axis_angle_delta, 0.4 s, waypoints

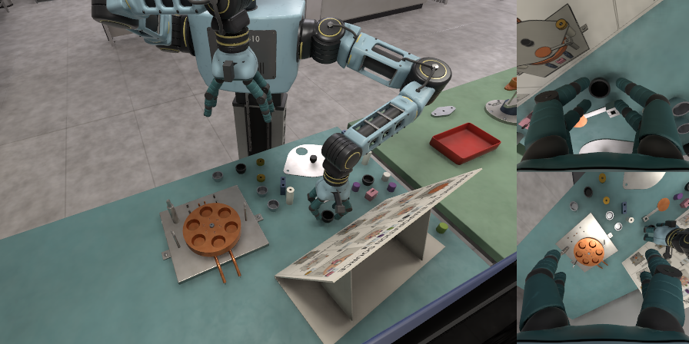R 406 65 1204, 0 0 -100, 0 100 0, 112, tips 19 -66 131, 19 66 131, -19 66 131, -19 -66 131. L 409 293 894, 0 0 -100, 19 -98 0, 34, tips 19 25 131, 19 -25 131, -19 -25 131, -19 26 131. Base. Camera 911 220 1555, -67 -16 -72, -20 98 -3

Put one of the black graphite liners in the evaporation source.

right position: 0.0 0.0 0.0; rotation: 0.61 -0.79 -0.06 0.1
left position: -0.2 0.5 -0.3; rotation: 0.03 0.12 0.99 0.7; gripper: 3.5; thumb: 0.0 0.1 0.0; index: 0.0 0.0 0.0; middle: 0.0 0.0 0.0; ring: 0.0 0.0 0.0
base: 0.0 0.0 0.0
